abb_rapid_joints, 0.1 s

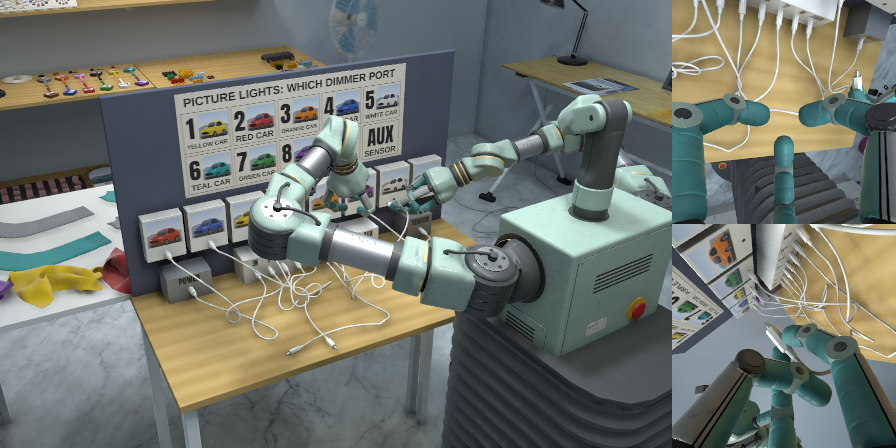R joints 101 36 -104 116 -131 28 98, 534 36 195, 41 77 -48, -88 20 -43, 19, tips 0 29 102, 8 2 146, -15 6 151. L joints 106 52 -84 111 -106 90 -16, 510 181 238, 30 -37 -88, 56 -68 48, 28, tips 0 22 132, 19 -11 133, -18 -11 133. Torso joints 282. Base. Camera -650 927 924, 76 -46 -47, -51 -86 0
T_ROB_R: MoveAbsJ [101.0,36.2,-103.9,116.4,-131.2,28.1,97.6], vmax, fine, tool0;
T_ROB_R: g_MoveTo 19.5;
T_ROB_R: Set_thumb [0.0,28.7,102.4];
T_ROB_R: Set_index [7.7,2.4,146.3];
T_ROB_R: Set_middle [-15.4,5.8,150.6];
T_ROB_L: MoveAbsJ [105.5,52.4,-84.1,111.0,-106.1,89.6,-16.1], vmax, fine, tool0;
T_ROB_L: g_MoveTo 27.6;
T_ROB_L: Set_thumb [0.0,22.1,132.3];
T_ROB_L: Set_index [19.3,-10.5,132.7];
T_ROB_L: Set_middle [-18.4,-10.7,132.6];
Set_torso [282.2];
Set_base [0.0,0.0,0.0];

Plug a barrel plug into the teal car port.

T_ROB_R: MoveAbsJ [105.9,37.8,-107.9,117.6,-128.8,30.8,94.6], vmax, fine, tool0;
T_ROB_R: g_MoveTo 4.6;
T_ROB_R: Set_thumb [0.0,28.5,101.8];
T_ROB_R: Set_index [-0.3,1.6,142.7];
T_ROB_R: Set_middle [-7.4,4.3,147.8];
T_ROB_L: MoveAbsJ [110.2,53.8,-87.4,113.0,-108.8,98.3,-10.4], vmax, fine, tool0;
T_ROB_L: g_MoveTo 27.9;
T_ROB_L: Set_index [18.8,-10.2,132.0];
T_ROB_L: Set_middle [-18.6,-10.9,132.8];
Set_torso [283.2];
